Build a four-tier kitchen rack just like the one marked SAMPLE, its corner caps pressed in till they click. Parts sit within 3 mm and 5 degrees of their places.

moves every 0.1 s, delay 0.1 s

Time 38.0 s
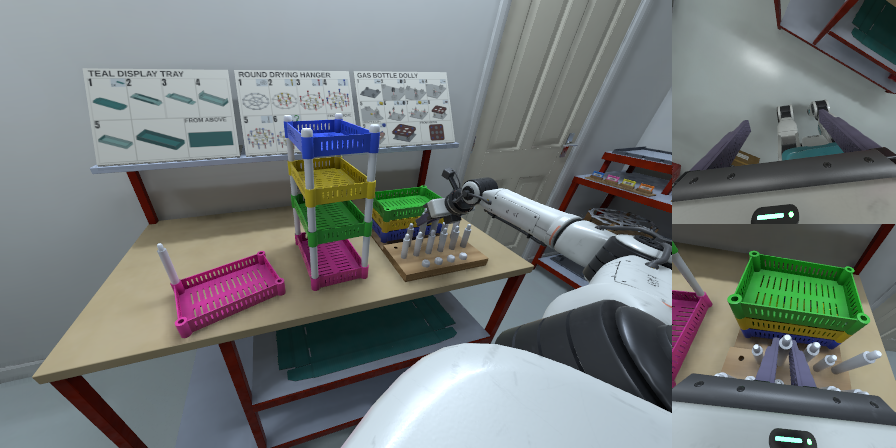C530 R571601431481571568597501526018e600554312 L436575235500600500564500577128e385526183 E449530

R499476500
R500480501
R500489501
R501497500
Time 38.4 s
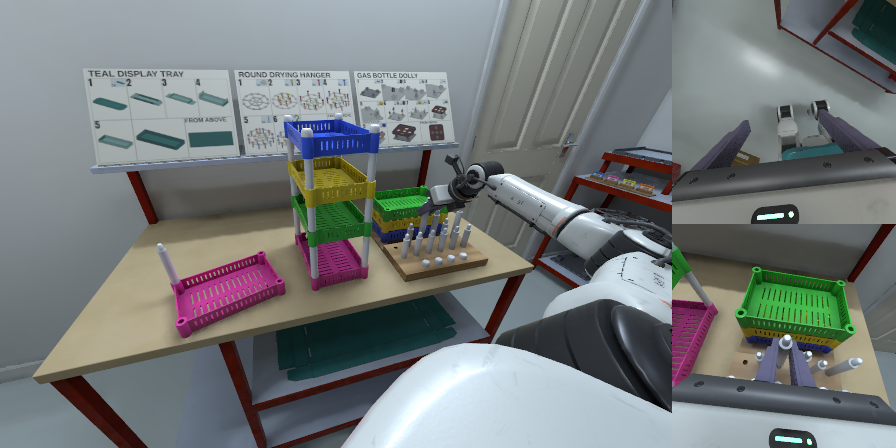C530 R571591431481571568597501526018e600553312 L436575235500600500564500577128e385526183 E449530

hold
hold
R494492492500499500500e502504496
R486484484e504505493
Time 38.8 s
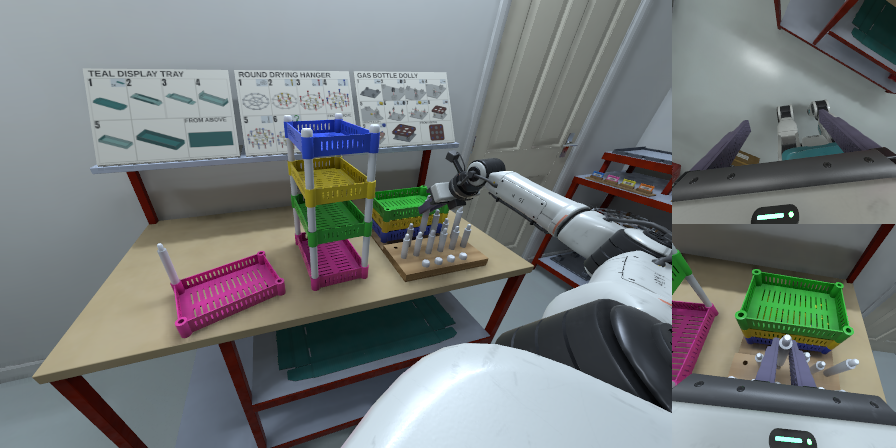C530 R570590429481571568596500527018e601554311 L436575235500600500564500577128e385526183 E449530

R480479477500498500500e505506491
R476477474
R475477472500498500500
R476479469499497500500
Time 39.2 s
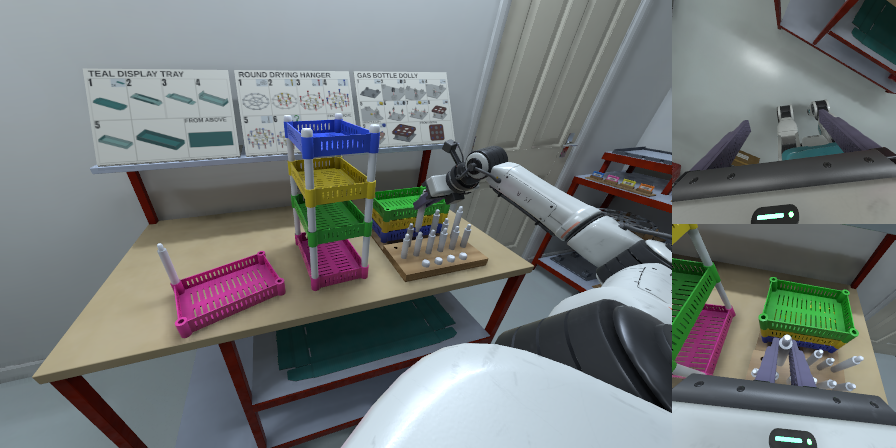C530 R560580419480570568596500529018e603555307 L436575235500600500564500577128e385526183 E449530

R475482465499497500500e504504492
R473485462498497500500e504506491
R472488458498497500500e503504492
R471490456498497500500e503502493
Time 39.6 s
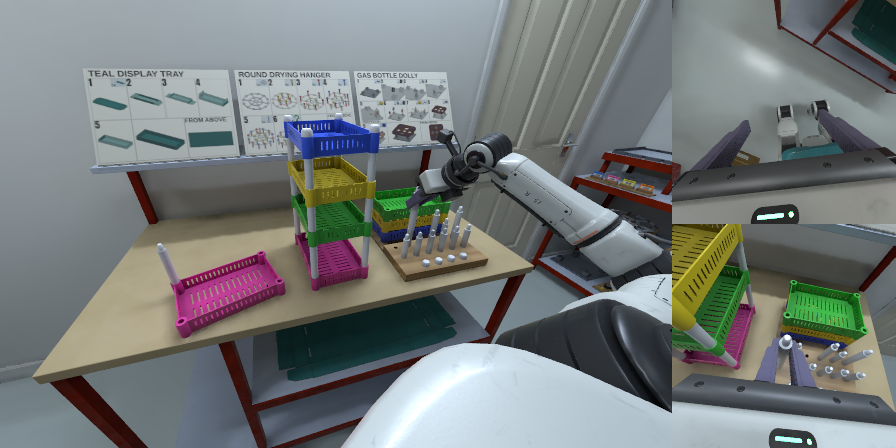C530 R549573402477571567595500532018e605557303 L436575235500600500564500577128e385526183 E449530

R468494455498497500500e502503495
R466496456497497499500e500499501
R461497460497497499500e497495509
R457498464497496500500e493491516
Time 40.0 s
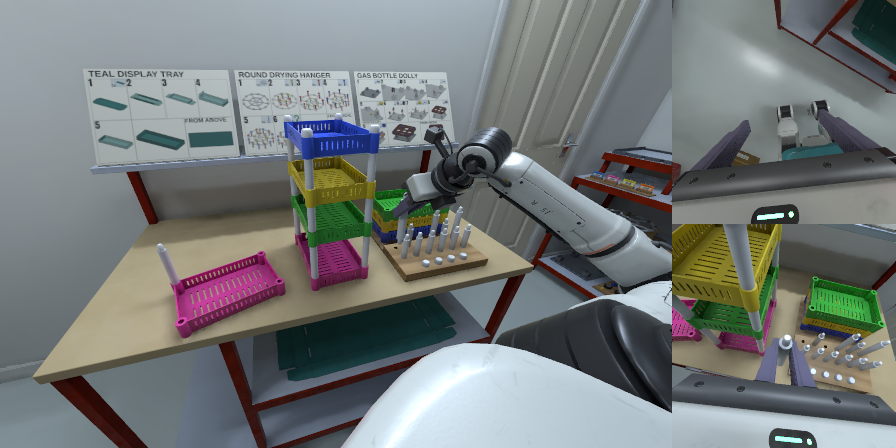C530 R534570384476573564593499536018e605557303 L436575235500600500564500577128e385526184 E449530

R453500468497497500500e490486523
R451501471498498500500e484482530
R449501475499498499500
R448500478499498499500
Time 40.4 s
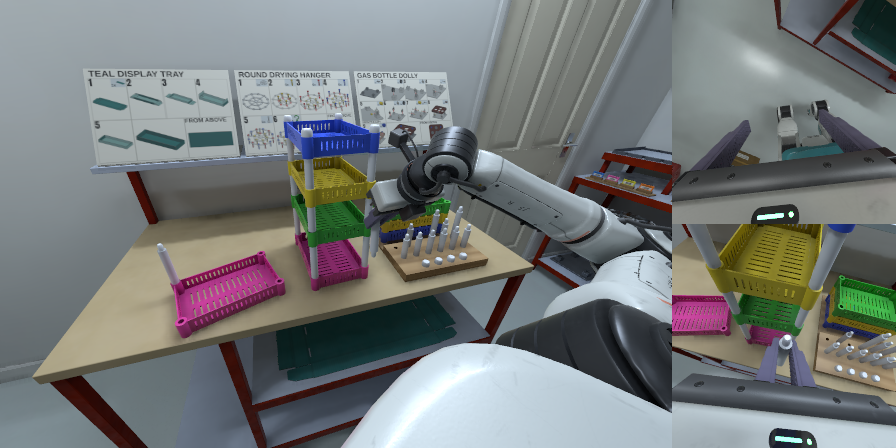C530 R513570371474574562592500539018e598549316 L436575235500600500564500577128e385526183 E449530

R448500481499498500500
R448501484
R448502488
R447502492500500501500
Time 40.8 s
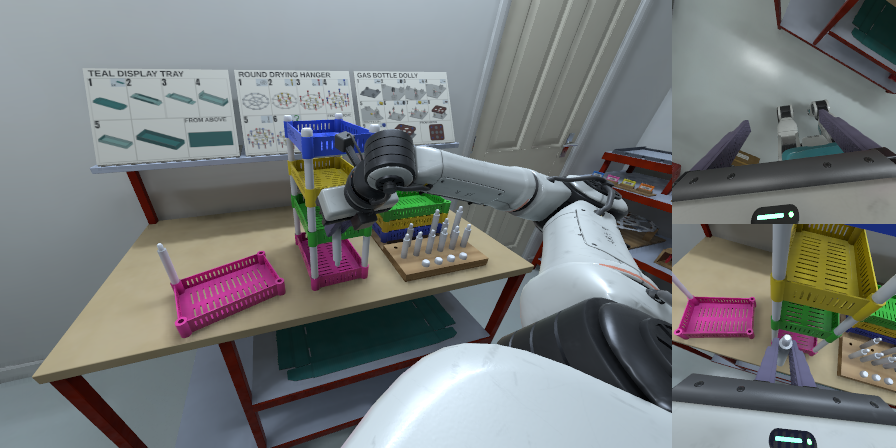C530 R487571364474575561592500540018e580537333 L436575235500600500564500577128e385526184 E449530

R448502501501501501500e448477524
R449503510501502501500e448478518
R451503518501504501500
R454503526502505501500
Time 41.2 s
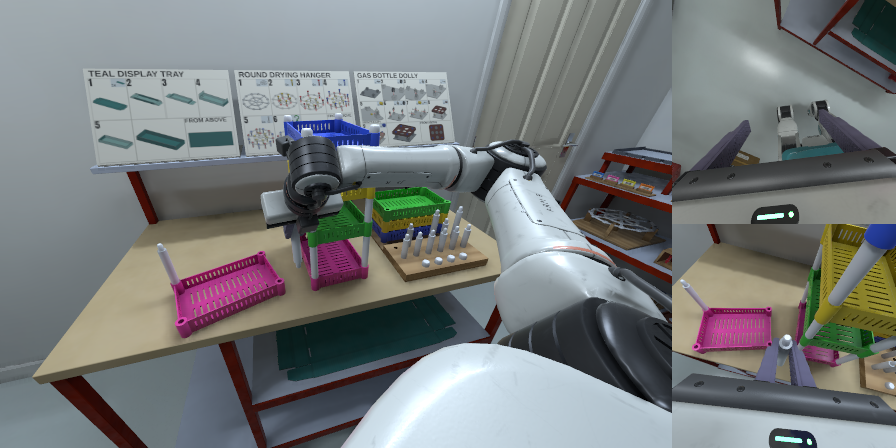C530 R465572369477574563594499535018e556528342 L436575235500600500564500577128e385526184 E449530

R458503533502507501500
R462503538502508502500
R466503542502508502500
R469504545502509501500e459498498
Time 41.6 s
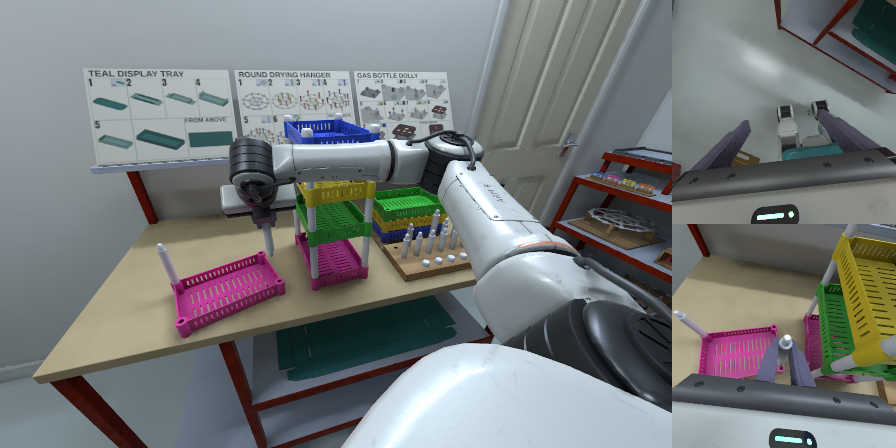C530 R450574383483573566597500525018e536527344 L436575235500600500564500577128e385526184 E449530

R473507546502508501500
R476510547503507501500
R480517546502506501500
R484523542502505501500
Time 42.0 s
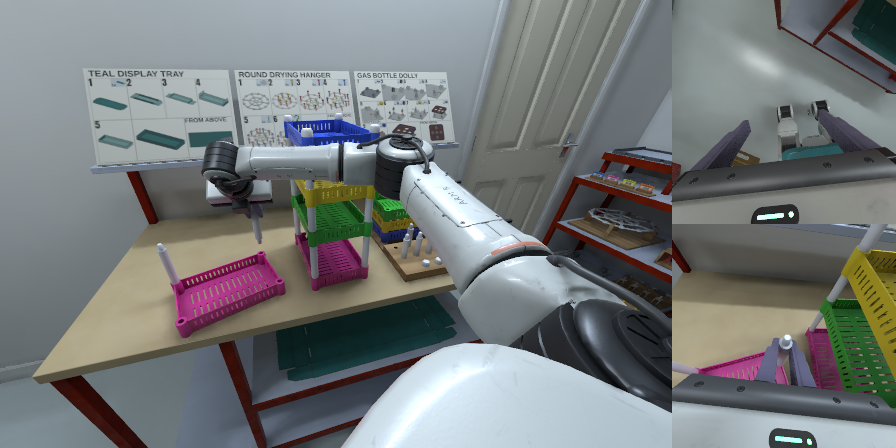C530 R439579403491572569599500513018e518529342 L436575235500600500564500577128e385526183 E449530

R489529531502504501500
R494532520
R498528511
R501521506
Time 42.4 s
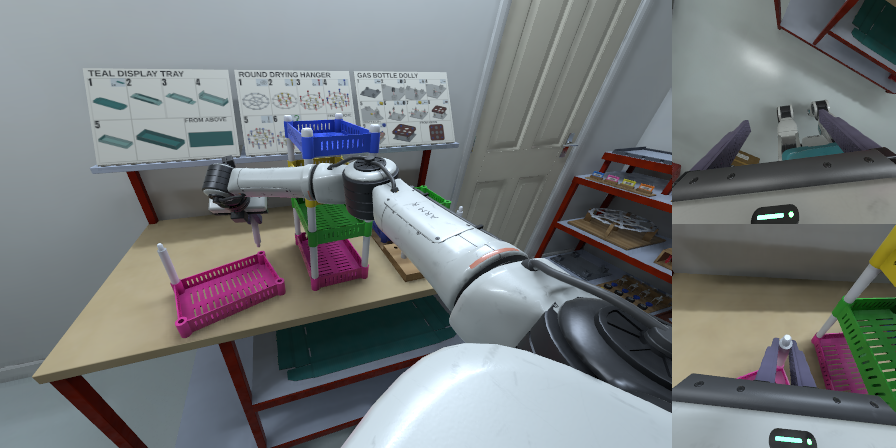C530 R435592412493571570600500509018e510537340 L436575235500600500564500577128e385526183 E449530

R501511502500500500500
hold
hold
R501501501
R501503502
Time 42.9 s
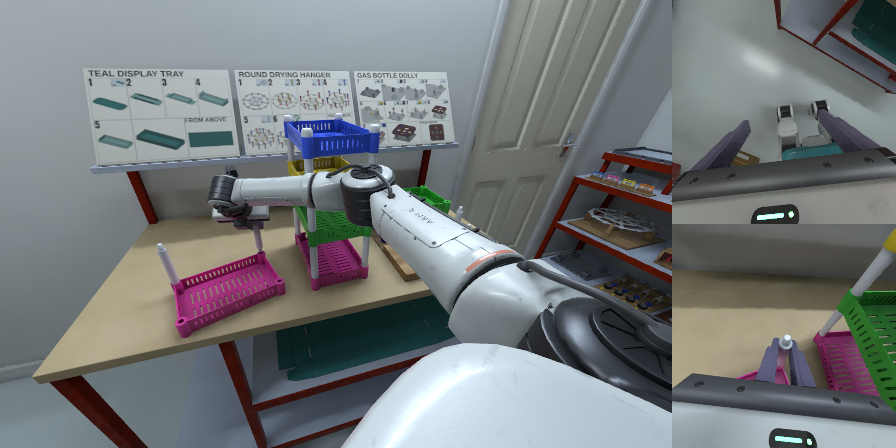C530 R435595413493571570600500509018e510538340 L436575235500600500564500577128e385526183 E449530

R501505501
R500507500
R500508500
R500509500
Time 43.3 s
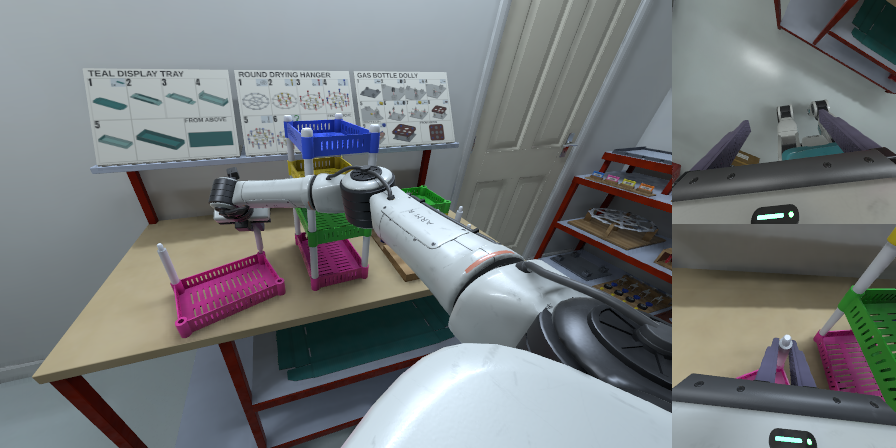C530 R436598413493571570600500509018e510540340 L436575235500600500564500577128e385526183 E449530

R500508499
R500506500
R500503500
R500502500500500500514
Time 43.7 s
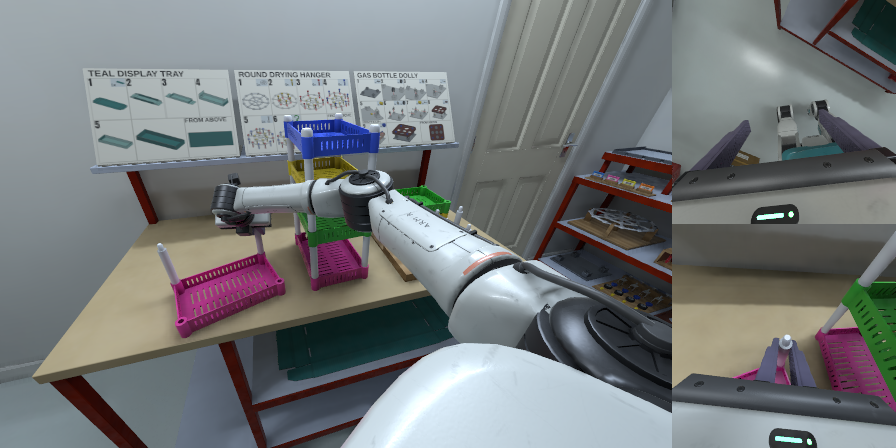C530 R436601413493571570600500509018e509541340 L436575235500600500564500577128e385526183 E449530

R500501500500500500512
hold
hold
hold
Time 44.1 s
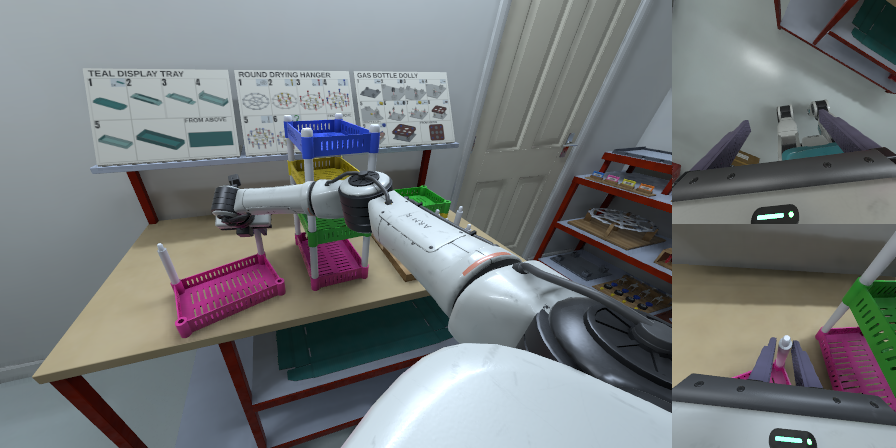C530 R436601413494571570600500509030e509541340 L436575235500600500564500577128e385526183 E449530

hold
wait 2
R501492491
R502484482
R503477478
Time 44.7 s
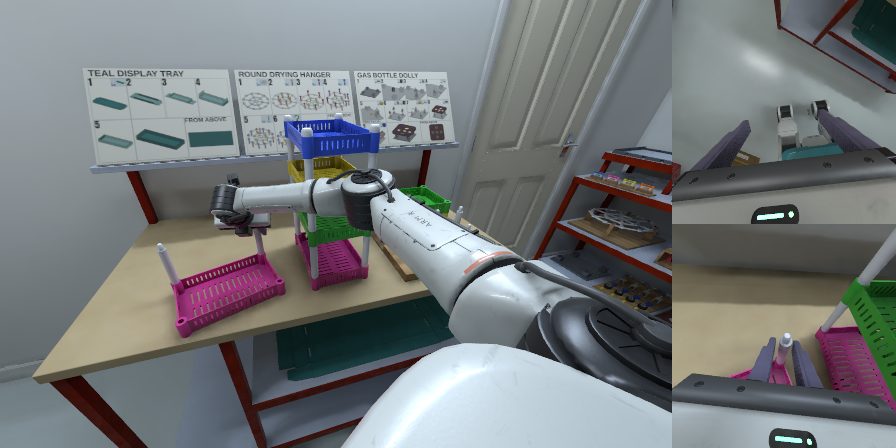C530 R436598409493571571600500509030e512539340 L436575235500600500564500577128e385526183 E449530

R505475474
R510476467499498500500e520481505
R517479460498496499500
R525485456498494499500
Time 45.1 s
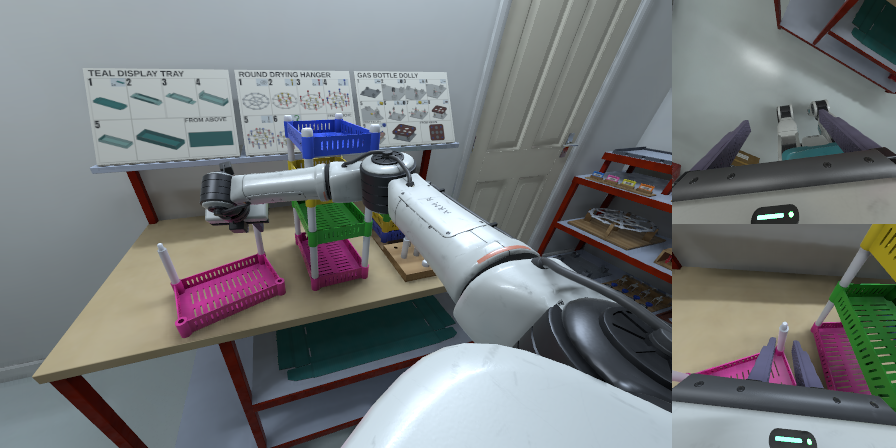C530 R440587395491571570599500513030e521532343 L436575235500600500564500577128e385526183 E449530

R530491455497492499500
R535497457497492499500
R537501459497493499500
R540504462496493499500
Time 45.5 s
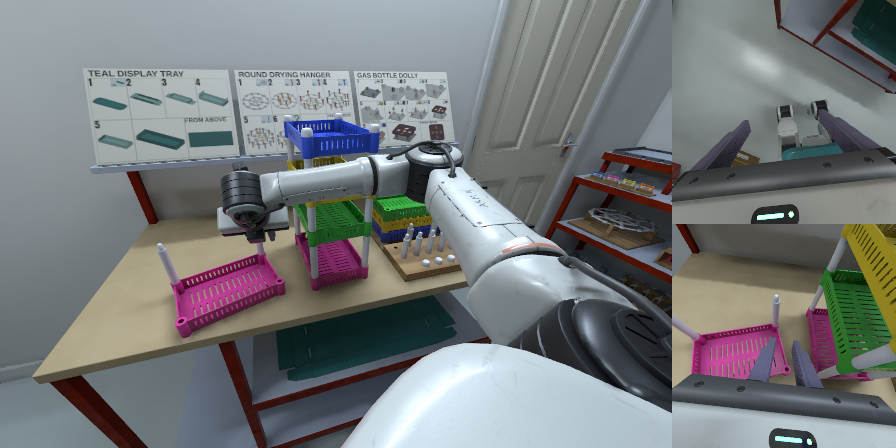C530 R454585376483573566597501525030e540531344 L436575235500600500564500577128e385526183 E449530

R543505466496494498500e544501496
R546506473497495498500
R550506481497497499500
R553506492497498499500
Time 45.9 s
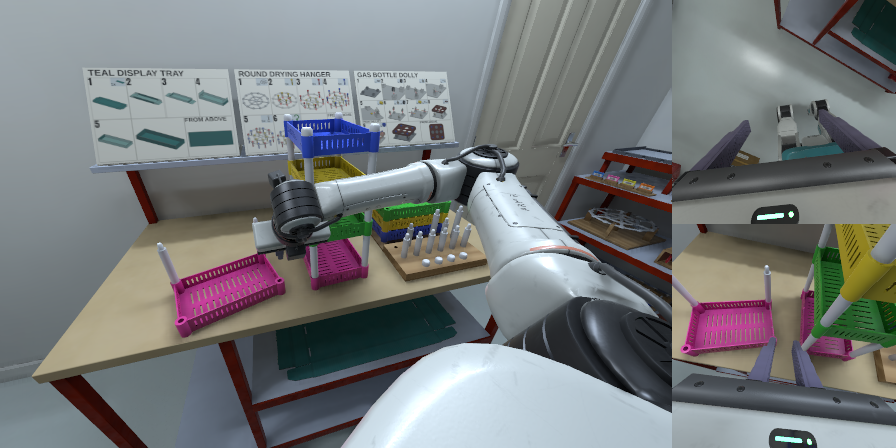C530 R474587363478576562595501532030e561533341 L436575235500600500564500577128e385526183 E449530

R554506502497499498500
R554505511498499498500
R553504515
R552504517
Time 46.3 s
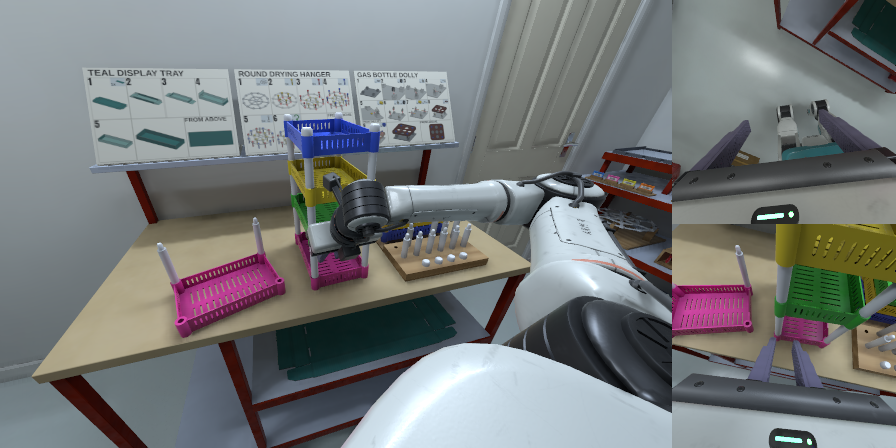C530 R500589368478578559594500534030e587542327 L436575235500600500564500577128e385526183 E449530

R551505518
R551506519
R551506520501501500500e532515454
R551504523e525517457
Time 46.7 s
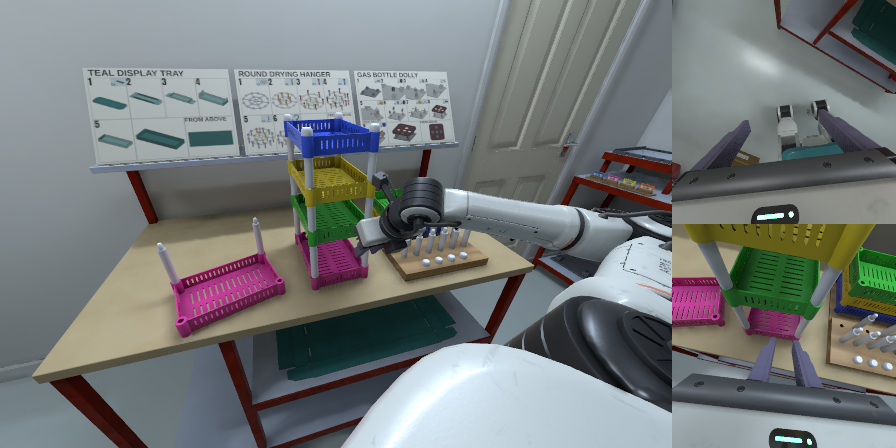C530 R520591375479578559594500534030e604549307 L436575235500600500564500577128e385526183 E449530

R550503526501501501500
R549504529502501501500
R547504532502502500500e508505480
R545502534502502500500e503504490
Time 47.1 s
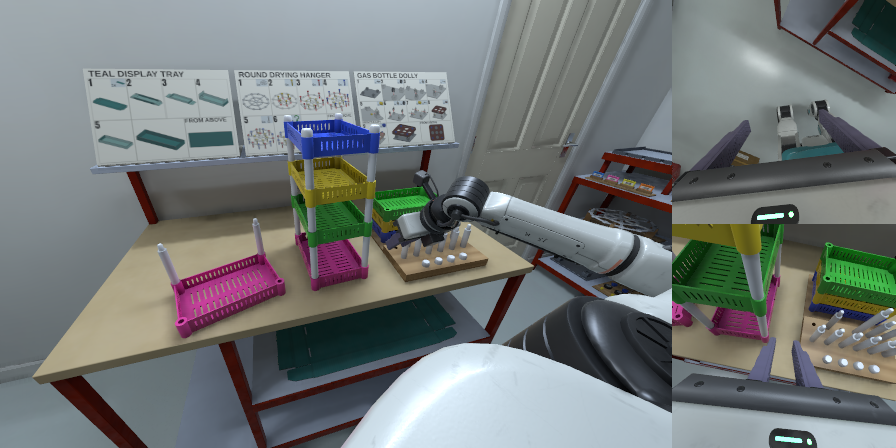C530 R542593387479576561595501532030e610553294 L436575235500600500564500577128e385526183 E449530

R543502536502502500500e501503496
R541502536503502500500e500500500
R540502536503502501500e498501504
R540502537502502501500e496500510
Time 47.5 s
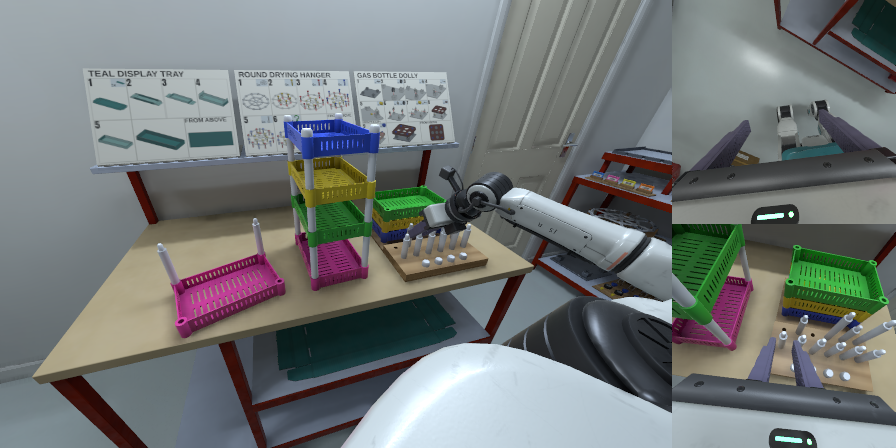C530 R560594403479574564595501530030e610554294 L436575235500600500564500577128e385526183 E449530

R541502538502502500500e495499513
R540502537503503500500e494500514
R538502535503503500500e492501517
R530501528
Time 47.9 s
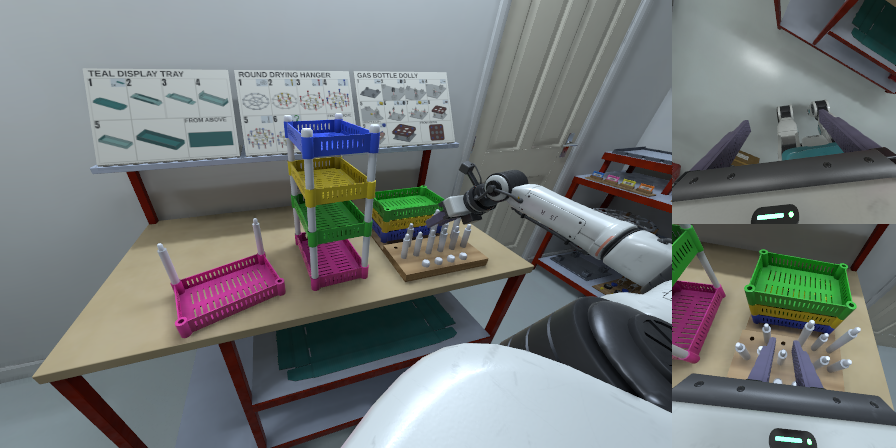C530 R578595419481572567596501527030e607554301 L436575235500600500564500577128e385526183 E449530

R520501519502501500500
R510499509
hold
R500500500
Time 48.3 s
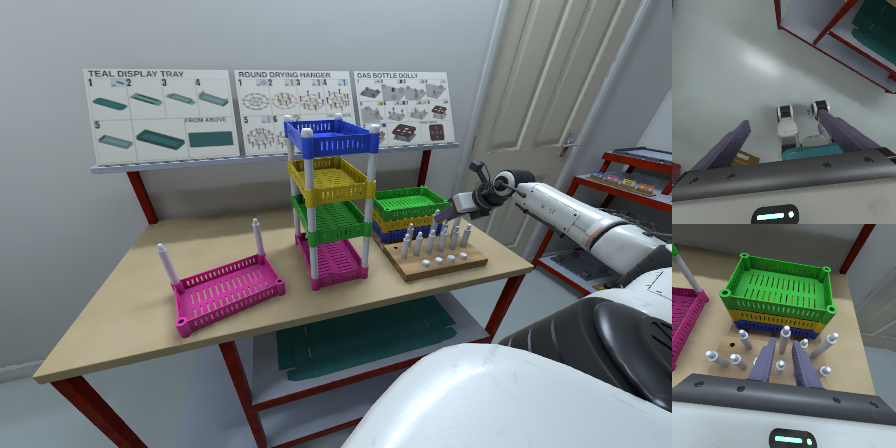C530 R584595424481570568596501526030e606553303 L436575235500600500564500577128e385526183 E449530

hold
hold
hold
R497510511
R494521522
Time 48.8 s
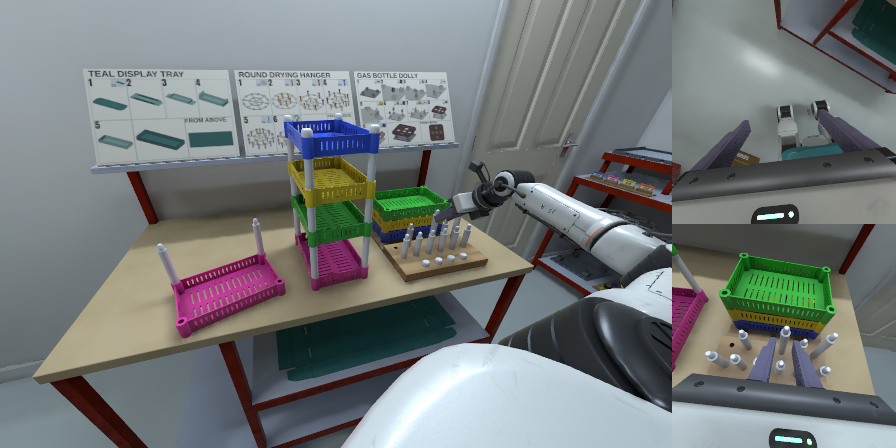C530 R584596425481570568597500526030e605553305 L436575235500600500564500577128e385526184 E449530

R493523524
R495518518
R497509510
hold
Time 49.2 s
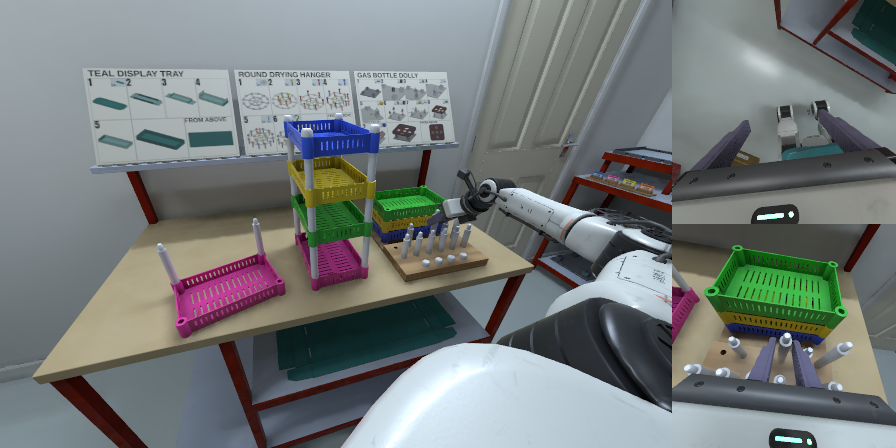C530 R581605434481571568596500526030e600552313 L436575235500600500564500577128e385526183 E449530

R500500500
R501500500500500500470
hold
hold
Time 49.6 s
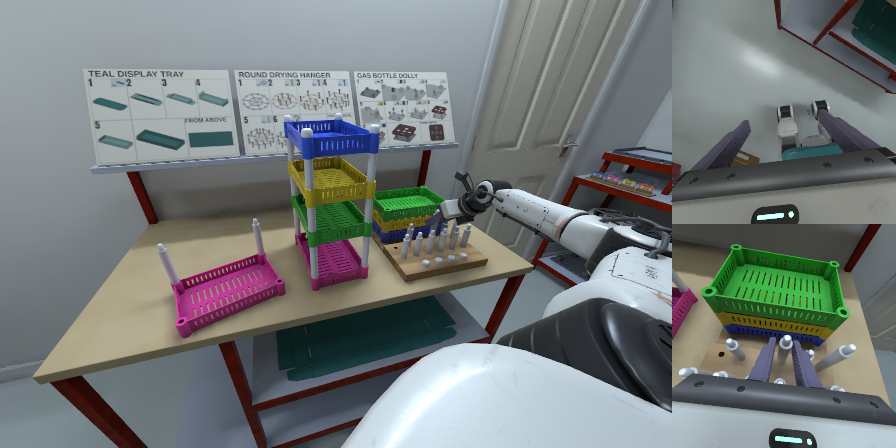C530 R581605434481570568597500526030e600552313 L436575235500600500564500577128e385526183 E449530

hold
hold
hold
R500499500
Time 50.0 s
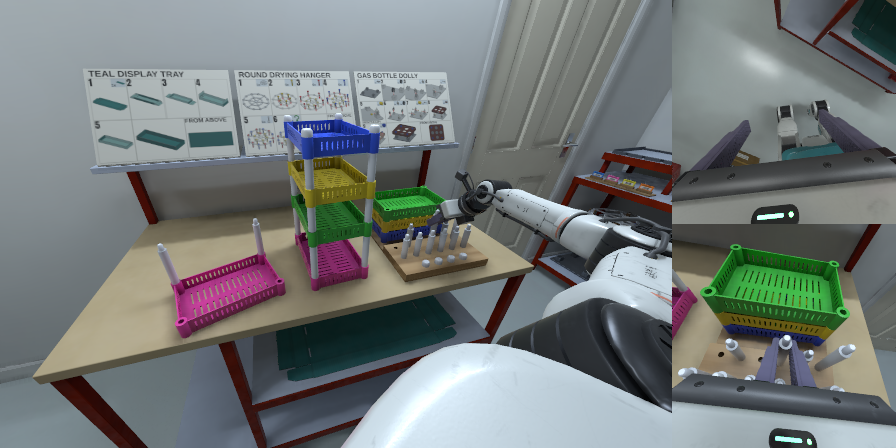C530 R581605434481570568597500526018e600552313 L436575235500600500564500577128e385526183 E449530

R500493500
R500486499
R500480499e501501498
R501476500
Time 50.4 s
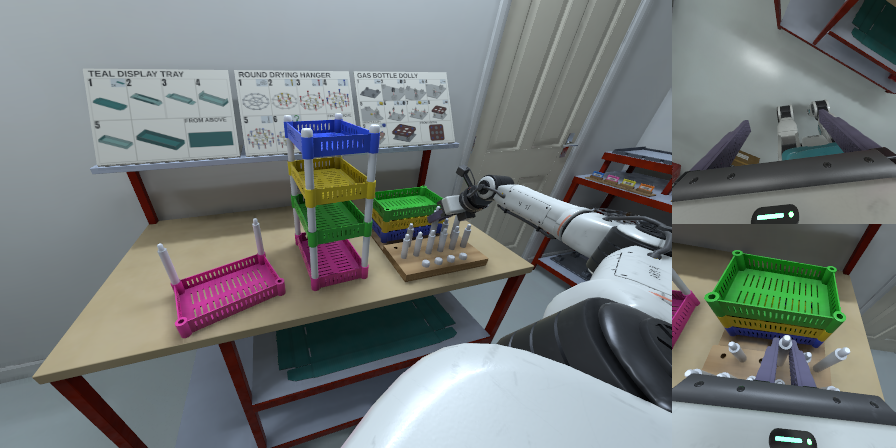C530 R581598433481570568597500526018e600551312 L436575235500600500564500577128e385526183 E449530

R500477500
R500481500
R499489500
R500497500
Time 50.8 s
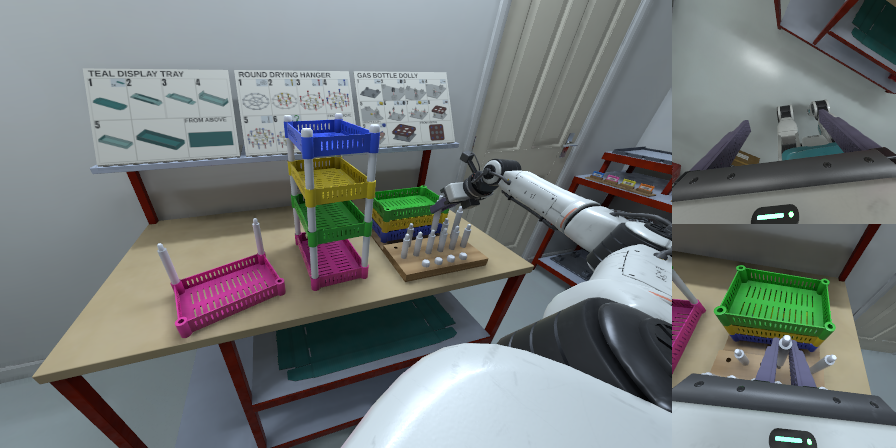C530 R581591433481571568597501526018e600550313 L436575235500600500564500577128e385526183 E449530

hold
hold
R491494494500499500500
R481487488501497500500
R472480480501496500500e507506488
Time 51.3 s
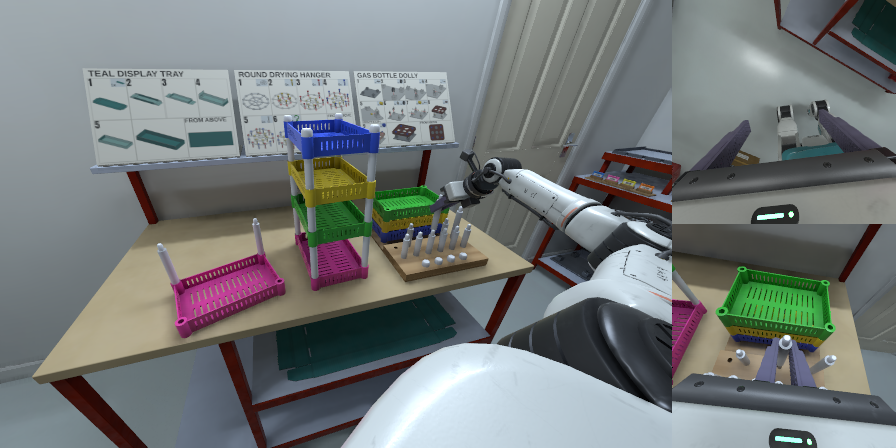C530 R577588431480570569596500528018e602550311 L436575235500600500564500577128e385526183 E449530

R466477474501495501500
R463477472501494501500
R464480470500494500500
R466482467500494500500e506504488
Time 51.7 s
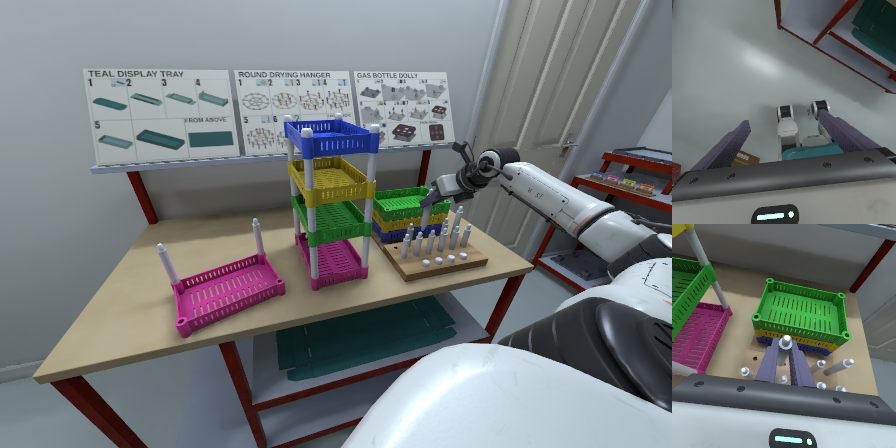C530 R564580421475569568594500534018e605552305 L436575235500600500564500577128e385526183 E449530

R468485464500494501500e506507487
R469489460499494501500e506506486
R468492456498494500500e506505486
R467493456499494500500e504503489
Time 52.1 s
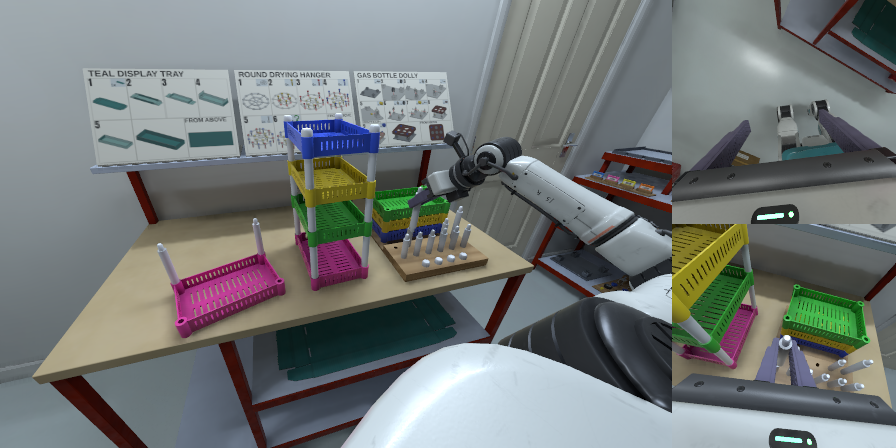C530 R550574404470569566591500542018e608554299 L436575235500600500564500577128e385526183 E449530

R466496457498494500500e504502491
R464496459498494500500e502500496
R462497461498494500500e500499501
R459499464498494500500e497496508
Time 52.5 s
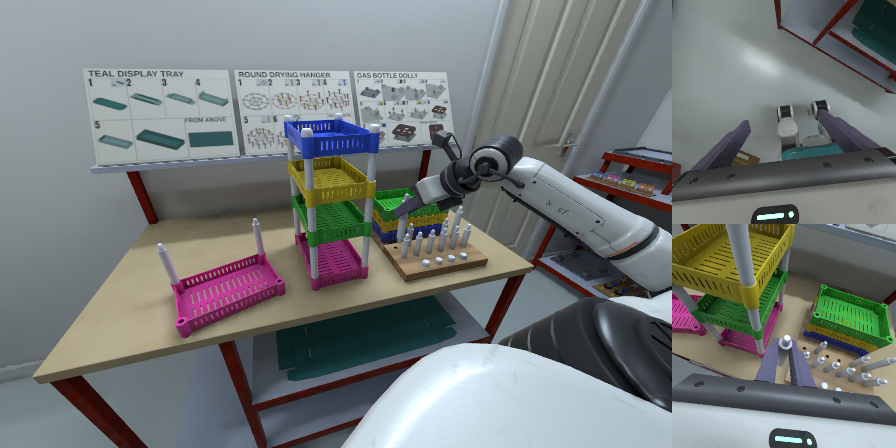C530 R535571386465570563587500549018e608555297 L436575235500600500564500577128e385526183 E449530

R455500469498494500500e494493516
R451501474499495499500e488490527
R448500478499495500500
R448499479499495500500
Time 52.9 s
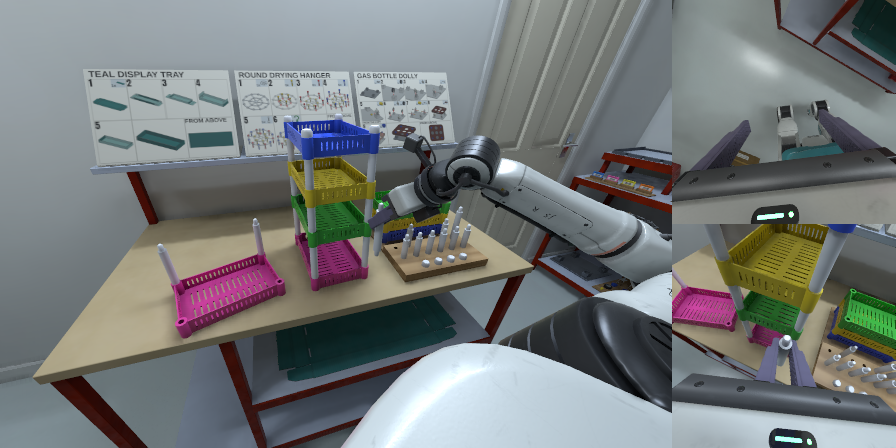C530 R515571373461571559583499555018e604550307 L436576235500600500564500577128e385526183 E449530

R448499480499495500500
R448499481499495500500
R448500483500495500500
R448500484500496500500
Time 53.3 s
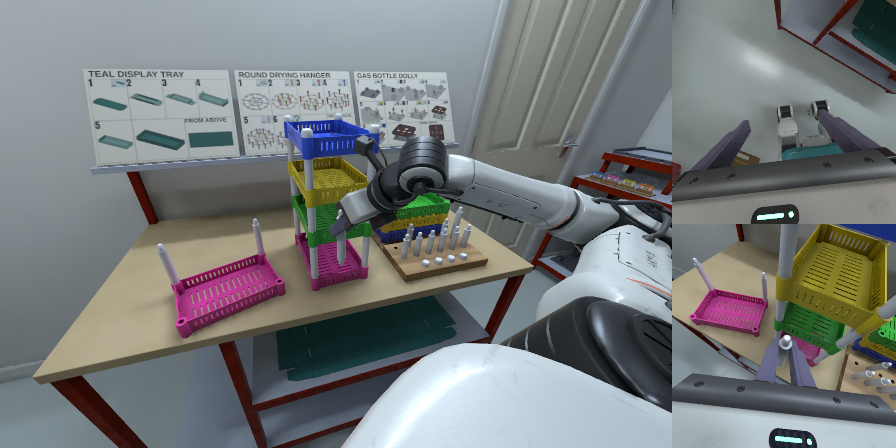C530 R492571365457572555579500561018e590542325 L436575235500600500564500577128e385526183 E449530

R448501486500496500500
R447501487500496501500
R446500487500496501500e451485525
R446499487500496501500e449484520
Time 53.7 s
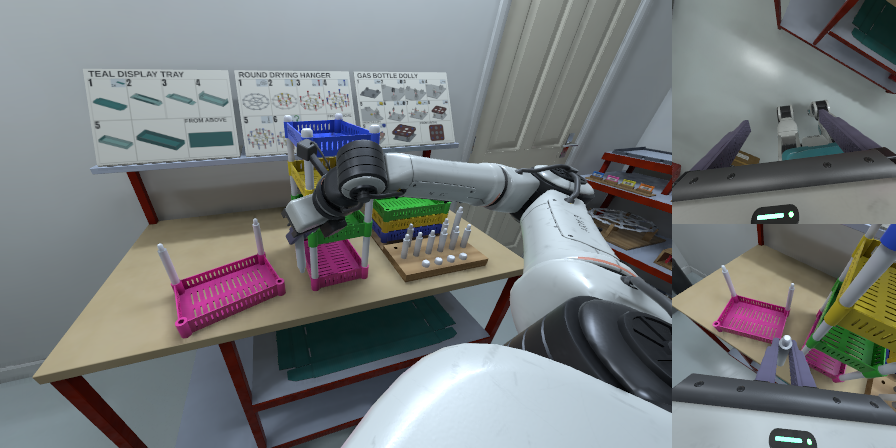C530 R465572358454572552575500566018e569535338 L436575235500600500564500577128e385526183 E449530

R447500488501496501500e448486515
R447502488501496501500
R446504487500496501500
R447504488500496501500
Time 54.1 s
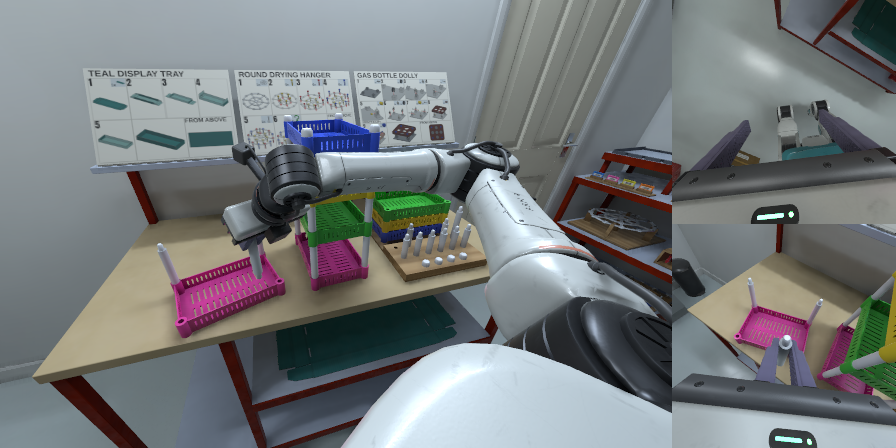C530 R445572354451572550572500570018e545530344 L436575235500600500564500577128e385526183 E449530

R448506489500496501500
R448509491501496501500e453499497
R448512491501496501500e454500494
R451518491500496501500
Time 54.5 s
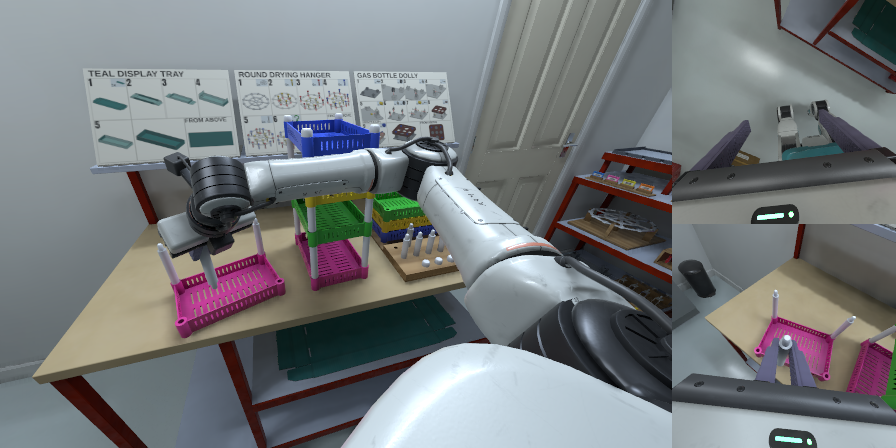C530 R421576349449571548568500573018e524529343 L436575235500600500564500577128e385526184 E449530

R456525491500496501500
R469532493
R482534496501498501500
R493529499
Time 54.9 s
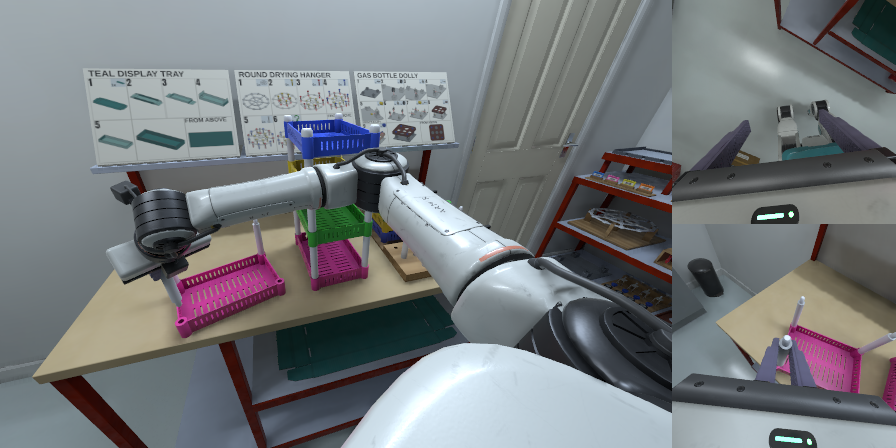C530 R404589345446571546565500576018e511535340 L436575235500600500564500577128e385526184 E449530

R499521500
R501511501
hold
hold
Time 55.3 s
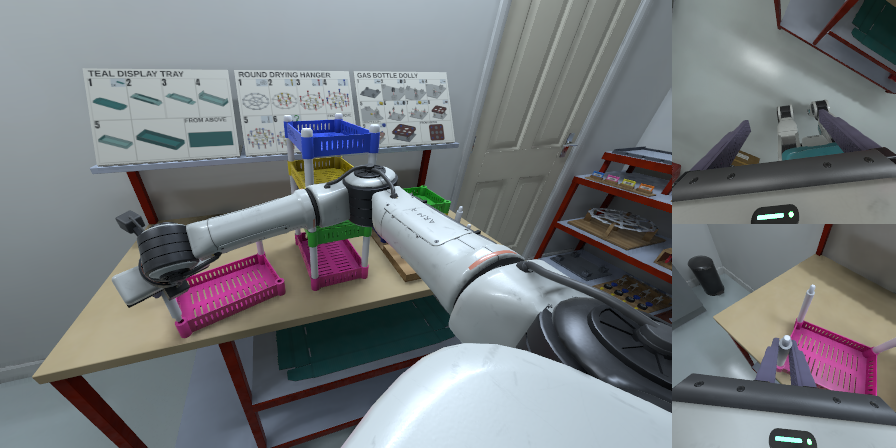C530 R403595345445570545564500577018e511538340 L436575235500600500564500577128e385526183 E449530

hold
R500502501
R500504501
R501505501
R501506500
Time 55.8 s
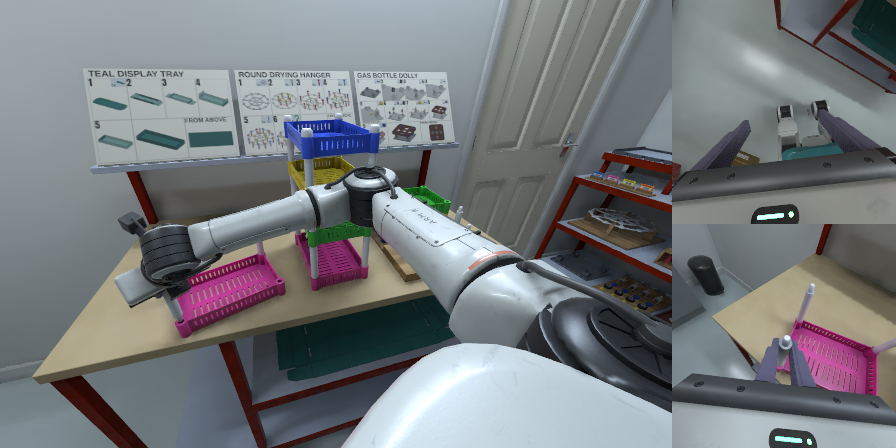C530 R404596346445570545564500577018e511539340 L436575235500600500564500577128e385526183 E449530

R500508500
R499509500e498500499
R499507500
R500505500
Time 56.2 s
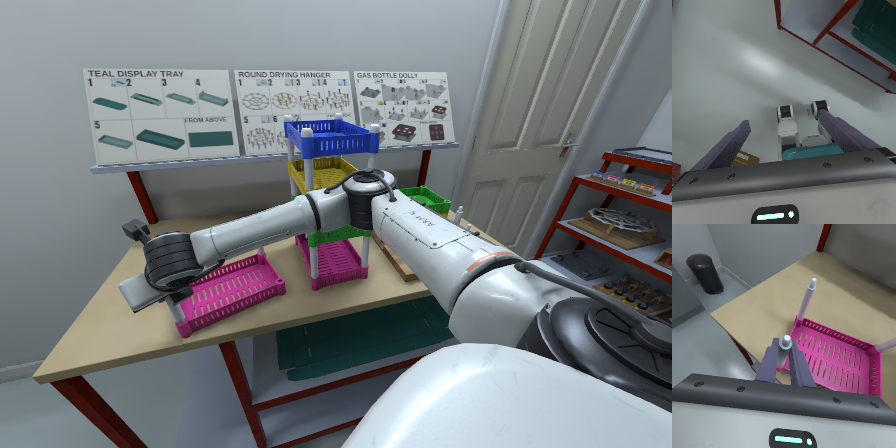C530 R404599346445570545564500577018e510540340 L436575235500600500564500577128e385526183 E449530

R500504500
R500502501500500500514
R500501500500500500512
hold
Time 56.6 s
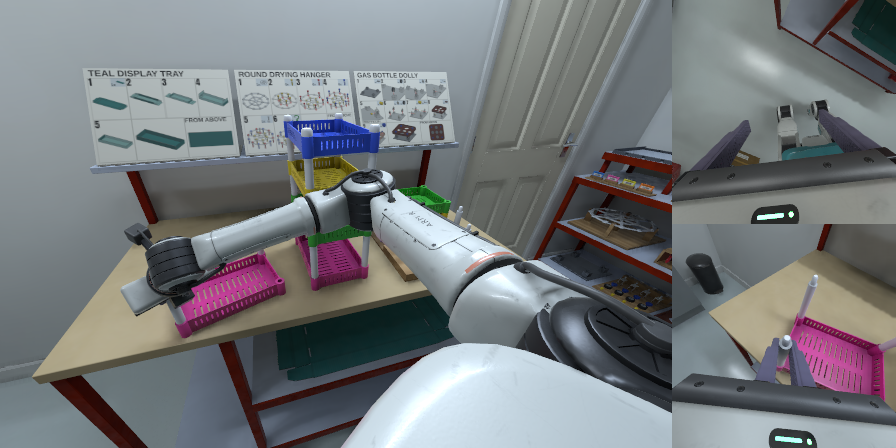C530 R404601346445570545564500577018e510540340 L436575235500600500564500577128e385526183 E449530

hold
hold
hold
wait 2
R507492495
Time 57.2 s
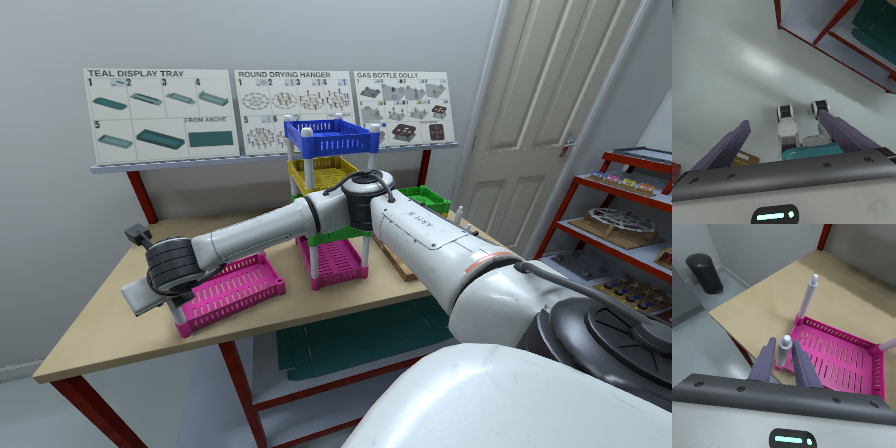C530 R404601346445570545564500577030e510540340 L436575235500600500564500577128e385526183 E449530

R514484489
R518479486
R522478486
R529476490499501499500
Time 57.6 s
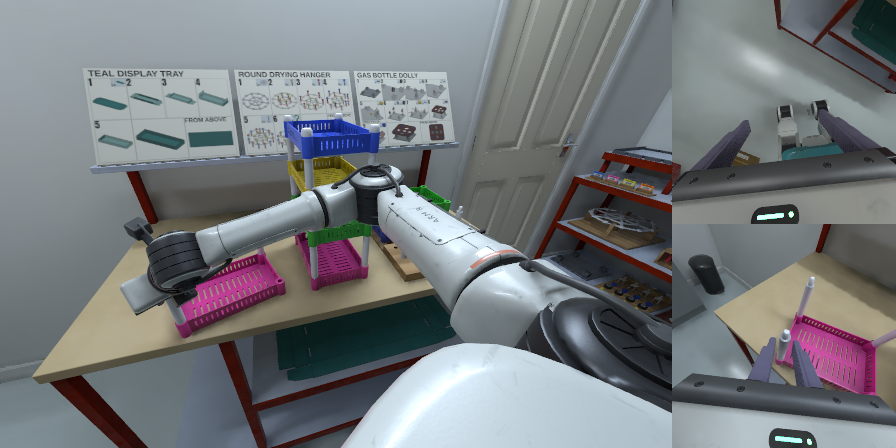C530 R410594341445570545564500577030e516537342 L436575235500600500564500577128e385526183 E449530

R537477495499502499500
R544482501499504499500e533489506
R549489506499505498500e538491505
R551494512499505498500e545496504
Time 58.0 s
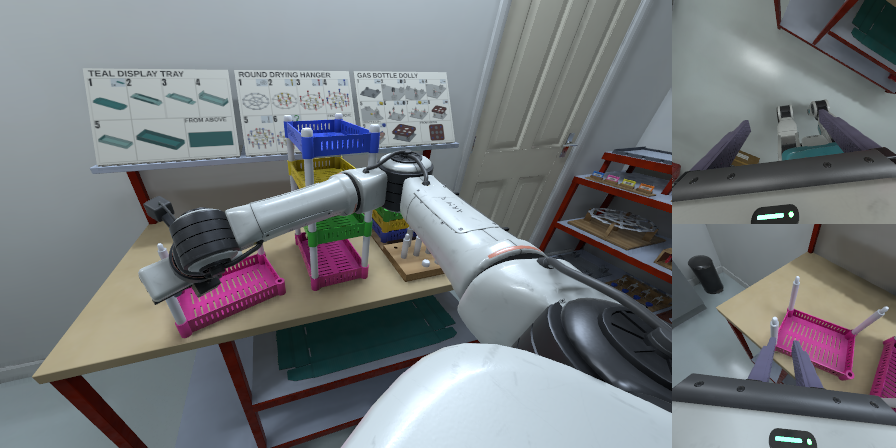C530 R427585339447571547567501574030e530533344 L436575235500600500564500577128e385526183 E449530

R553497517499505498500
R553499520498506498500
R552502521498506498500
R550504522499506498500
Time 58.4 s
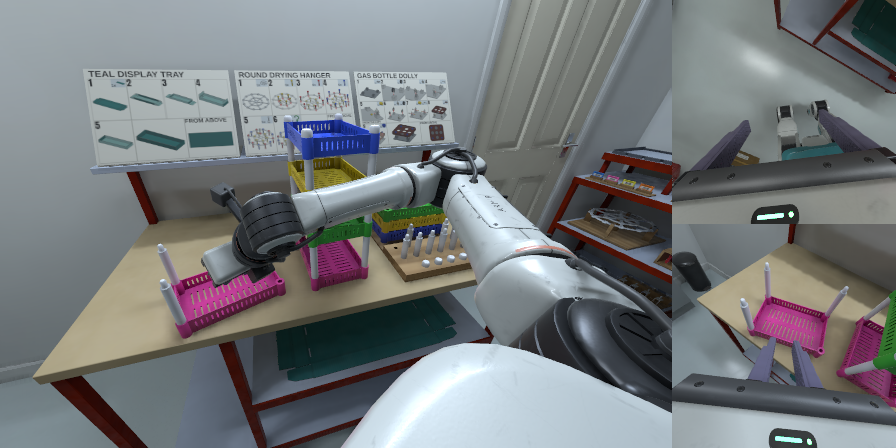C530 R452584347453573549573501568030e553534343 L436576235500600500564500577128e385526183 E449530

R549505523499506498500
R549505522498506498500
R549504522498506498500
R548504522499506499500
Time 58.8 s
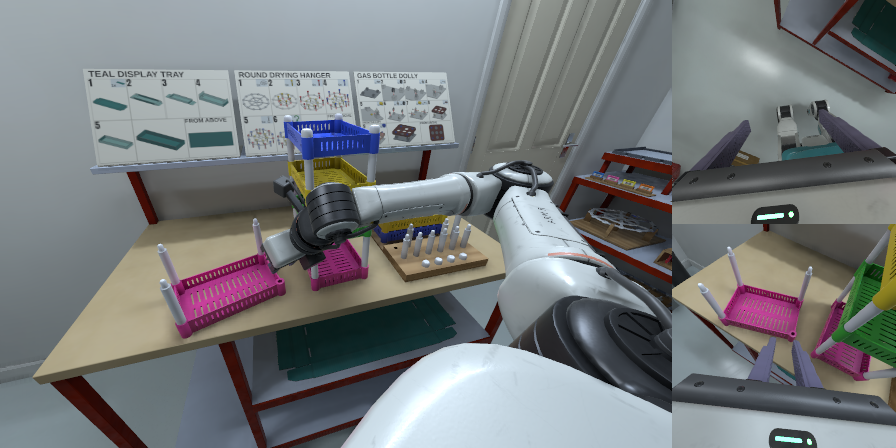C530 R471586356458575551578501562030e576539335 L436576235500600500564500577128e385526183 E449530

R548505523499506499500
R550506523499506499500
R551506522500506499500e538512464
R551505520500507499500e535514464
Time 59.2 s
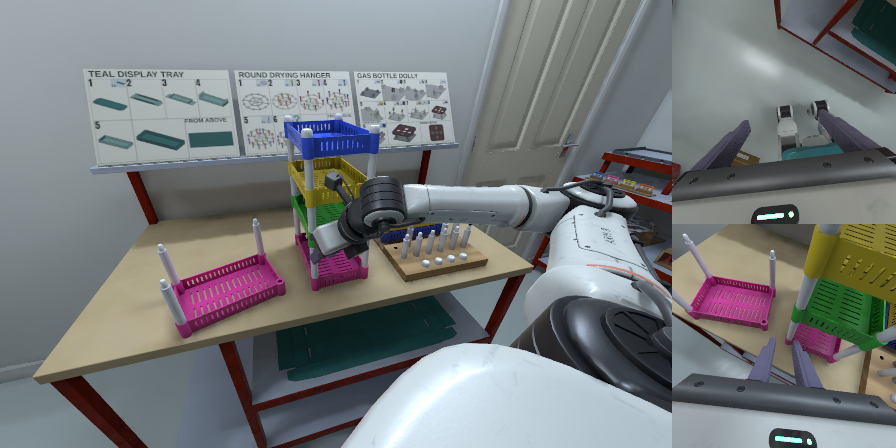C530 R496588367465576554584500555030e594543321 L436575235500600500564500577128e385526183 E449530

R551505519500507500500e530513462
R551505519501507500500
R551504520501507500500
R551503522500508500500
